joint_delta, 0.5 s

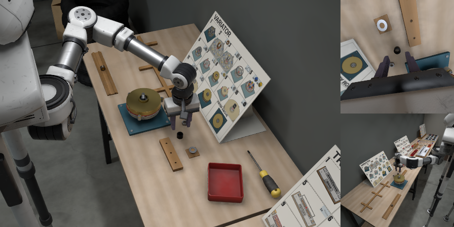R joints -68 102 101 119 84 75 -134, 660 71 906, 0 0 -100, -100 9 0, 43. Torso joints 669. Base. Camera 248 -831 1982, 26 64 -72, 93 -36 3

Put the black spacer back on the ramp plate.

R506489518497518489495492 B500500500
